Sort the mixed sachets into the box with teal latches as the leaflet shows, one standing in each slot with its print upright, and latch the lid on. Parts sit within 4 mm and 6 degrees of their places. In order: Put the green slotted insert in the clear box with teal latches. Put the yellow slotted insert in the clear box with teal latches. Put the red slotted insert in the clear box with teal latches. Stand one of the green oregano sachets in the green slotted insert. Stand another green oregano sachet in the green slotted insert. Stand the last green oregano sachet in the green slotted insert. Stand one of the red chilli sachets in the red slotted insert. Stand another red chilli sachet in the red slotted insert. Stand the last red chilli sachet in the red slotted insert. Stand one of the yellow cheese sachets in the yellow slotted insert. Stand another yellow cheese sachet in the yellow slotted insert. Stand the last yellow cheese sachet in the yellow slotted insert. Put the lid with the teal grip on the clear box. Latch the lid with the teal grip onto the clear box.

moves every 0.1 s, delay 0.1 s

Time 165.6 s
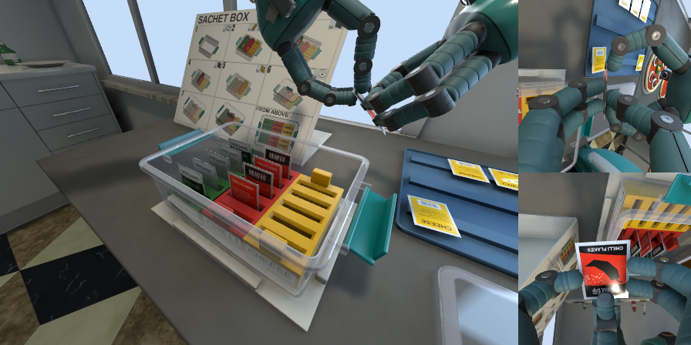C535 R532517311437573527461500408039t500471630i512528630m488528630e618456241 L527511313567568471563427472000t500509645i512493646m488493646e418475303 E515535

hold
Rt500498500
L500499500
R500499500
L500499500
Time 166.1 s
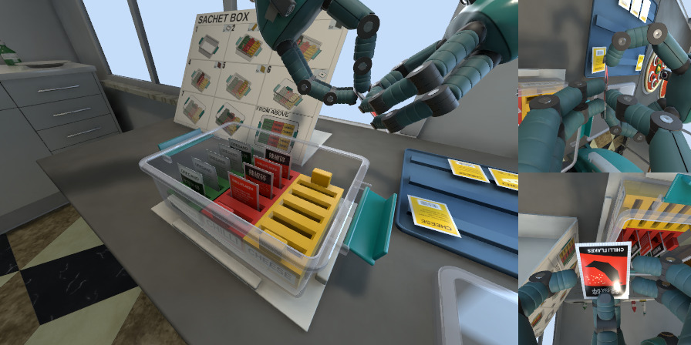C535 R532517311437573527461500408051t500466631i512533632m488533632e618456241 L527511313567568471563427472000t500509645i512493646m488494646e418475303 E515535

R500498499 L500499500
R504494498 L498499499502503500500
R508491496500499499500t500501499 L495499497504506501500
R512493495502496496500t500503499i500498500m500498500 L492499495506511502500
R513498494504492493500t500502498i500498498m500498498 L489499493509516502500
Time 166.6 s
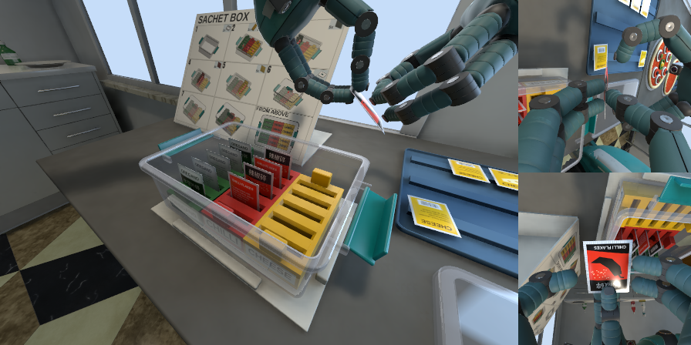C535 R535514310438574526462501408050t500466631i512533632m488533632e619455239 L525511312564570469561429466000t500509645i512493646m488494646e418474303 E515535

R513506495505487489500t500502500i500498500m500498500 L484499491513522503500
R512512495505483487500t500503499i500497499m500497499 L480500489516526505500e502486502
R512515494504480487500t500505499i500496499m500496499e495499507 L479500487517529505500e503484502
R513516494503478487500 L479499486517530505500
R512515494503477487500t500497500i500502499m500502499 L478498486518531506500
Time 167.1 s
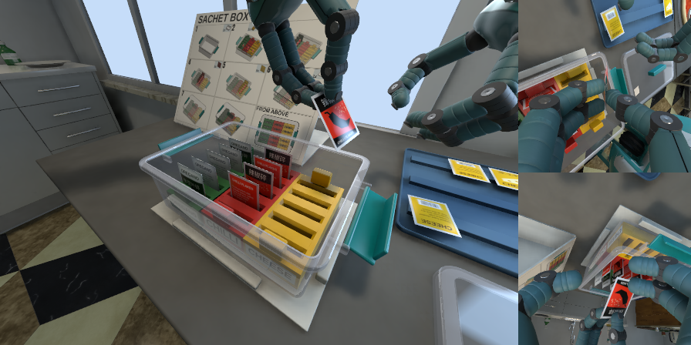C535 R542519306448584516492514401041t500471629i512529631m488529631e619454239 L516511306544583465540447425000t500509645i512493646m488494646e419469304 E515535

R512516494503477487500i500503500m500503500 L478500486518530506500
R513516495503477486500 L478499486518530505500
R512516495503478486500 L478499486517530505500
R512516494503478487500 L479499486517531506500
R512516494503477487500 L479500486518530506500
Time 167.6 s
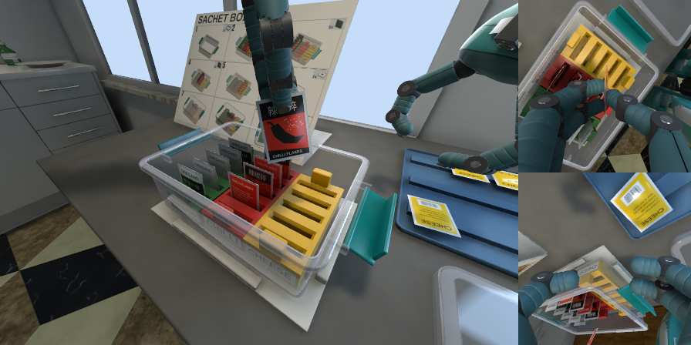C535 R549528303465594503537516409047t500468629i512531631m488531631e615455244 L503510299518596478494479402000t500509645i512493646m488494646e419462304 E515535

R512516494503477487500 L479500486517529505500
R511515494503478487500 L479501486516527505500
R512515494503478487500 L483503488513522504500e495490498
R511514494503479488500 L487507491510517503500
R509512495502483490500e495497505 L492515495505510502500
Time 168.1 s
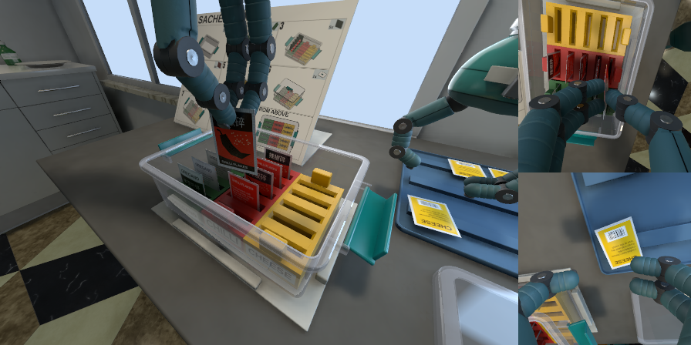C535 R556537300488599498574508433047t500468629i512531631m488531631e612456248 L493511293505600502449504414000t500509645i512493646m488494646e416456303 E515535

R507510496502487492500e495496504 L497522498502505501500
R505507498501491494500 L499523499
R503505498501494496500 L500520499
L500512500
R501500500500499500500
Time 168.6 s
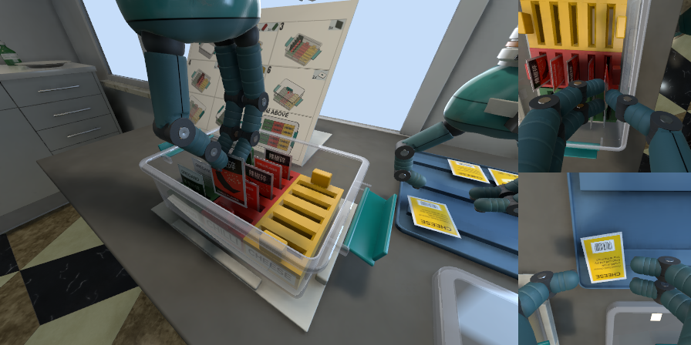C535 R559541298500600500586500449047t500468629i512531631m488531631e610455250 L491522292503600505443506418000t500509645i512493646m488494646e416461303 E515535

hold
hold
R499504500500498500500 L500504501m500508496
R499509499500496500500 L500508501499502501500
R499512499500495500500 L500510501
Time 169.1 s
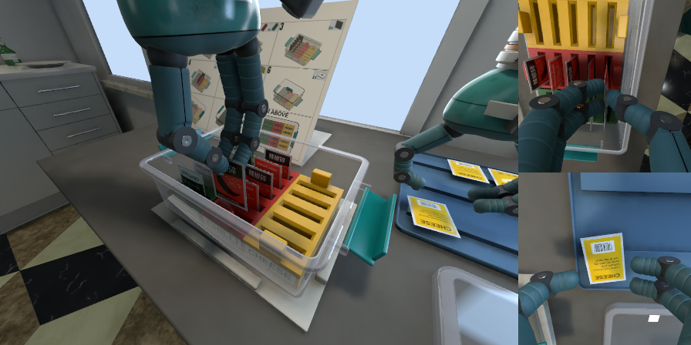C535 R559541298500600500587500450047t500468629i512531631m488531631e610456250 L491523292503600505443506418000t500509645i512493646m488494646e416462303 E515535

R500513499500495500500 L500510501
R499512500500496500500 L500510500500501501500
R499511500500497500500 L500510500
R500510500 L500510500499500500500
R500509500 L500510501499500500500
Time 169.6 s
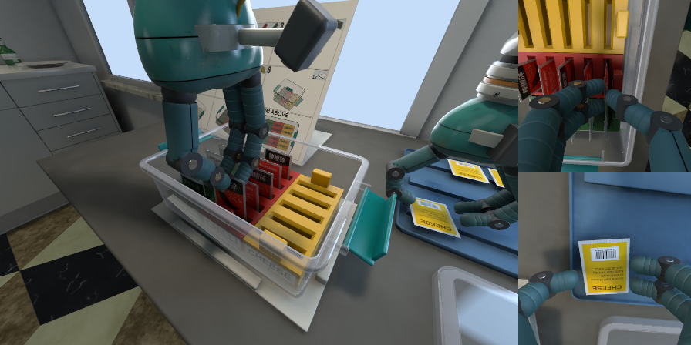C535 R559548298500600500590500457047t500468629i512531631m488531631e609459252 L491528292502600504440504420000t500509645i512493646m488494646e417465303 E515535

R500506500 L500509501499500501500
Rt500503500i500496500m500496500 L500507501499500501500t500494497i500504498m500506497
Rt500504500i500495500m500495500 L500504501t500498499i500501499m500502499
Rt500505500 Lt500501500i500499500m500499500
Rt500501500i500499500m500499500 Lt500502500i500498500m500498500
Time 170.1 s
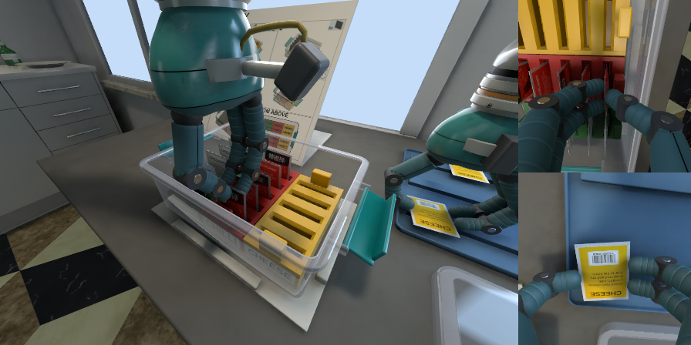C535 R559550298500600500591500458042t500470629i512528630m488529630e609461252 L491532293501600502441502420000t500509645i512492646m488494646e417468303 E515535

Rt500503500i500499500m500499500 L500500500t500503500i500497500m500497500
Rt500504499i500498499m500498499
Li500498500m500497500
hold
R500501500m500498500 L500498500t500504500i500497500m500496500
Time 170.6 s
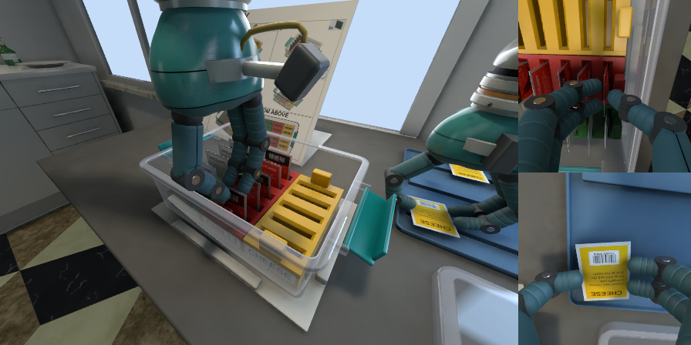C535 R559550298500600500591500458040t500471629i512528630m488528630e609461252 L491532293501600502441502420006t500512645i512489646m488490646e417468303 E515535

R500494500 L500491499
R500486500500501500500 L500481500500499499500t500505500m500497500
R498480501500504502500 L503473502499495498500t500502500
R495480502499508504500 L506471505496490498500t500500501
R491484505497514508500 L511478509491482497500t500499500
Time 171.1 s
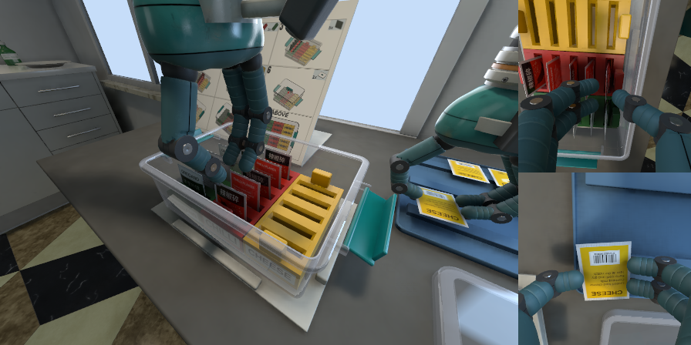C535 R559545298499600500589501455039t500472629i512528630m488528630e610458251 L491525293502600502443503418014t500517645i512486646m488486646e416464303 E515535

R488486507495520511500 L515487513487476496500t500499500
R486485508495524513500 L518493514484474496500
R485484509495527514500 L518493513484473496500
R485483509494528515500 L517493513485473496500
R484483509494527515500e505499494 L517493513485473496500
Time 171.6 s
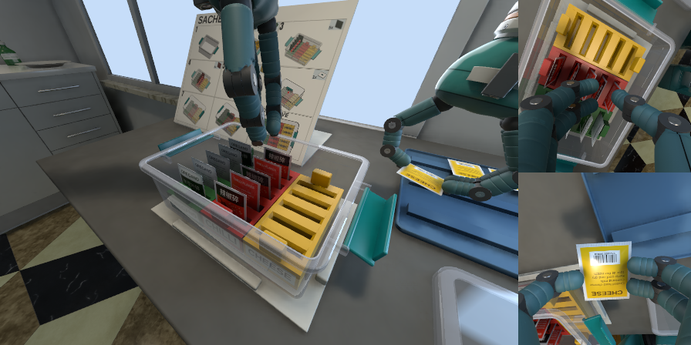C535 R551535302475597497561513422039t500472629i512528630m488528630e611458249 L500517299514597479486481403013t500516645i512486646m488486646e418464303 E515535

R484484509495527515500 L517493513485473495500
R484484508495528515500 L517494513485473495500e499505500
R484484507495528515500 L517494513485473496500
R483484508495527515500 L517493512485473496500
R483484508495527515500 L516493512485473496500
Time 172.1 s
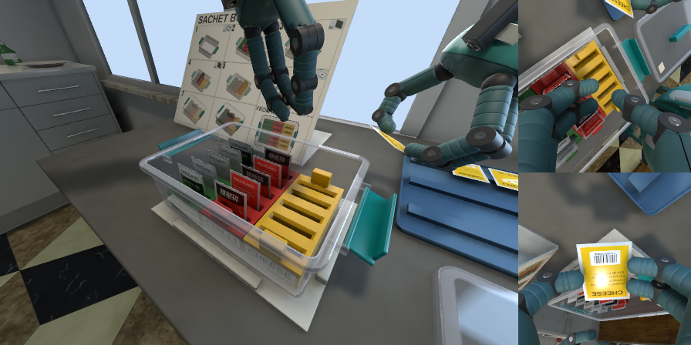C535 R541526307450587507510514401039t500472629i512528630m488528630e615458246 L510513306536587466531454416013t500516645i512486646m488486646e418468303 E515535

R484485507494526515500 L516494512485473496500
R485486506495523513500 L516494511485473495500
R488489505496520511500 L516494511486474495500
R491492503498514508500 L514495510488477496500
R495495502498509505500 L512496508489481497500
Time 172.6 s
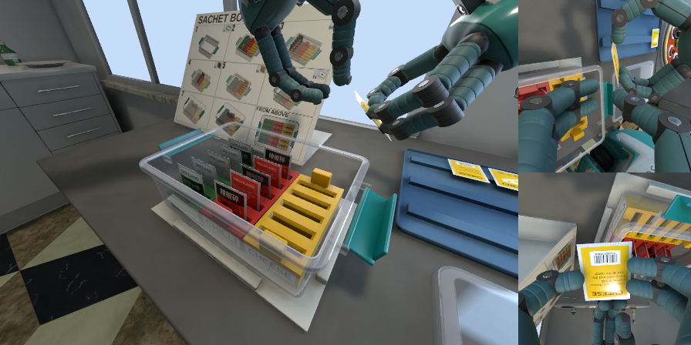C535 R533519310438575524466502406038t500473629i512528630m488528630e617457242 L519509312559573467558433455013t500516645i512486646m488486646e416472303 E515535

R498497501499504502500 L508497506492486498500
L505497504495491499500
L503499502498496499500
L501500500
hold
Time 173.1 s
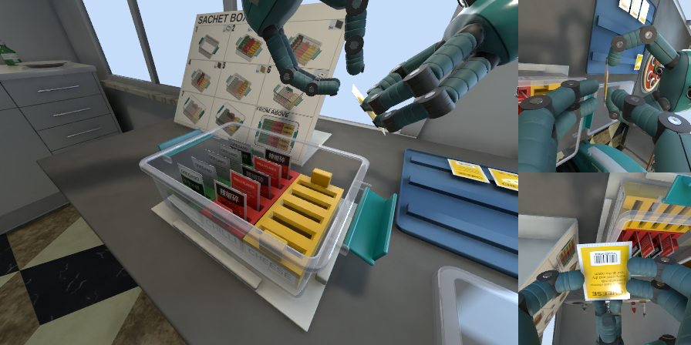C535 R532518311437573526461500408038t500473629i512528630m488528630e618456241 L523508315567568471563427474013t500516645i512486646m488486646e415473302 E515535

hold
L503504498
L506507496501500500500
L508507496
L507506497
L504504498
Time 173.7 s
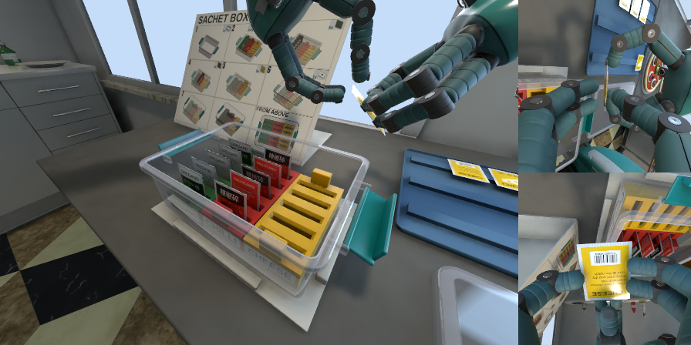C535 R532518311437573526461500408038t500473629i512528630m488528630e618456241 L524509313567568472563427473013t500516645i512486646m488486646e416474302 E515535

L502503499t500496500i500504500m500504500
Lt500495500i500505500
Lt500495500m500504500
Lt500495500i500505500m500505500
Lt500495500i500505500
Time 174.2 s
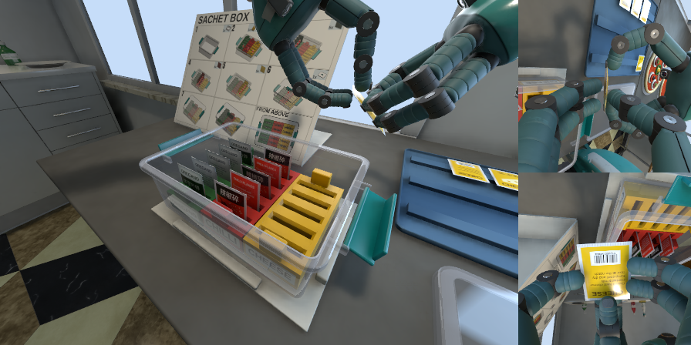C535 R532518311437573526461500408038t500473629i512528630m488528630e618456241 L526511313567568472563427473005t500511645i512490647m488489646e417475303 E515535

Lt500501500i500505500m500505500
Lt500498499i500501499m500501499
Lt500494497i500503498m500503498
Ri500497500m500498500 L501499499t500490495i500505497m500504497
R500499500t500500501i500499500m500499500 Lt500490496m500505498
R500499500t500496501i500503501m500503501 L500499500i500506497
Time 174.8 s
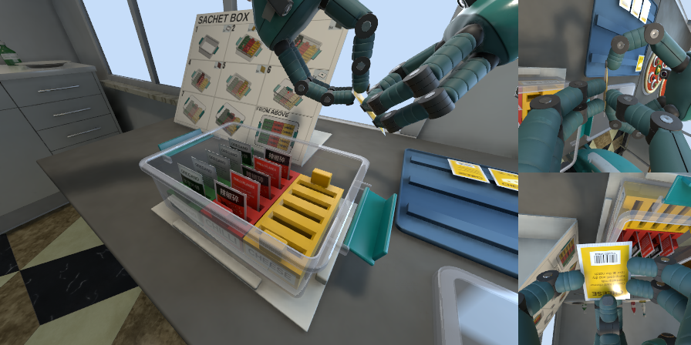C535 R532518311437573526461500408038t500473629i512528630m488528630e618456241 L526511313567568472563427473000t500508645i512493646m488493646e417475303 E515535

Rt500494502i500505502m500505502 Lt500492497
Rt500494502i500506502m500506502 Lm500506498
Rt500496501
Ri500502500m500502500
hold
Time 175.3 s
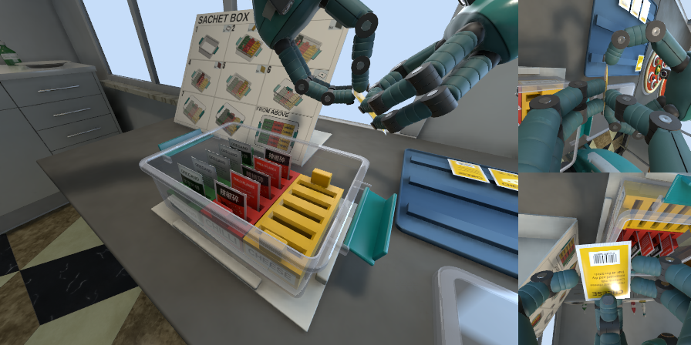C535 R532517311437573526461500408050t500466631i512533632m488533632e618456241 L526511313567568472563427473000t500508645i512493646m488493646e417475303 E515535

R500499500 L500499500
hold
R501498499 L500499500500499501500
R505494497 L500499499500497502500
R511489496500499499500t500501499i500499500m500499500 L499499498499495504500
R519493499501494496500t500503499i500497500m500498500 L498500497498491507500
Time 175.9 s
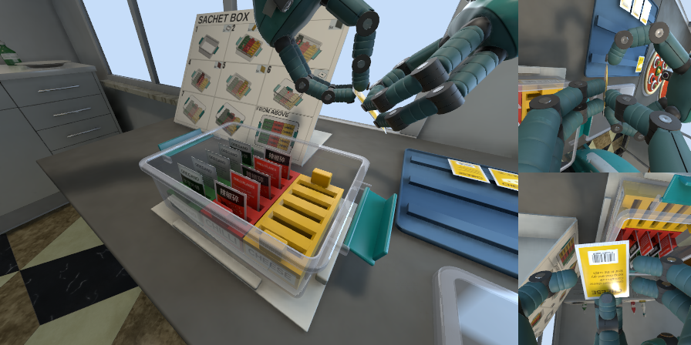C535 R533517310437573526461500408051t500466631i512534632m488533632e618455240 L526510313567569473564428474000t500508645i512493646m488493646e417474303 E515535

R525501503502489493500t500501499i500499500m500499500 L497500496497486510500e499477501
R530509507503483491500t500502500i500498500m500498500 L497499494496480514500
R533513509504479488500t500504499i500497499m500497499 L497499493495476517500
R535517510504476486500t500505499i500496499m500496499 L497499493494474519500
R536518511504475485500 L496499492494473520500
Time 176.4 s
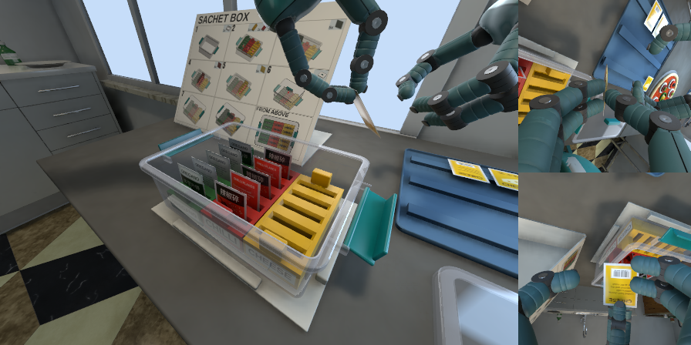C535 R547517312443581516485508402045t500469630i512531632m488531632e619458240 L525510310557581487582443500000t500508645i512493646m488493646e418461303 E515535

R537518511505475485500t500497500i500502499m500502499e489502515 L496499493495472520500
R537517511505475485500 L496499493495472520500
R537517511505475485500 L497499493494472520500
R537519510505475485500i500501500m500501500 L497500493494472520500
R537519510505475485500 L497500494494473519500
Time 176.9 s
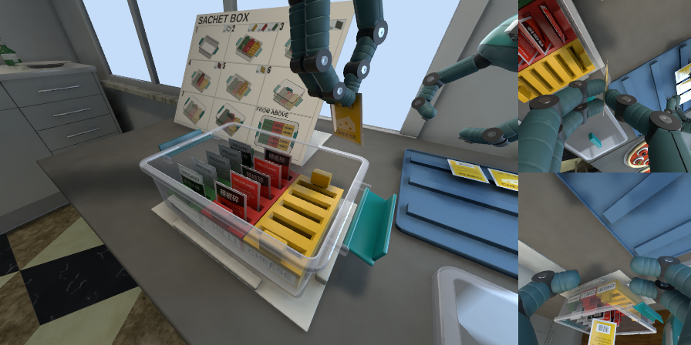C535 R567527318463593501534514407046t500468630i512531630m488531631e613460248 L522510307527596499584477549000t500508645i512493646m488493646e432447304 E515535

R537518510505475485500 L497500494495475518500
R536517510504475485500 L497504495496479515500
R533516509504477486500 L498509496497485511500
R528514507504481488500 L499517498498491507500
R523511505503485491500 L499522499
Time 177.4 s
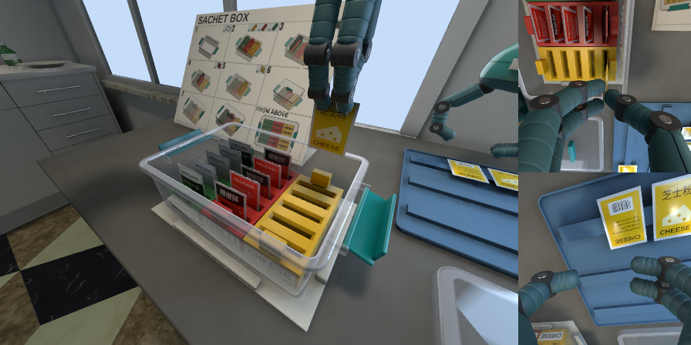C535 R587537323489599497574507433047t500468630i512531631m488532631e608463253 L520512304499600496560504580000t500508645i512493646m488493646e446442302 E515535

R517508504502489493500 L500523500
R510505503502493495500 L500519500
R504503501 L500511500
R502501500
R500500500500500500500
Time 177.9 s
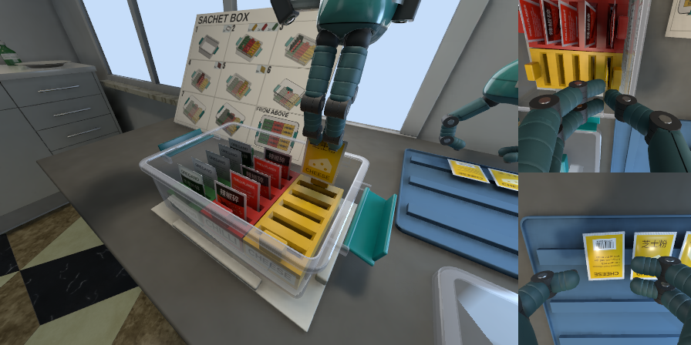C535 R595541325500600500585500447047t500468630i512531631m488532631e608464253 L519522304496600495557506582000t500508645i512493646m488493646e449447303 E515535

hold
hold
R500500500
R500504500 L500502500500499499500
R500511500 L500506501499498498500
R500516500 L499510501
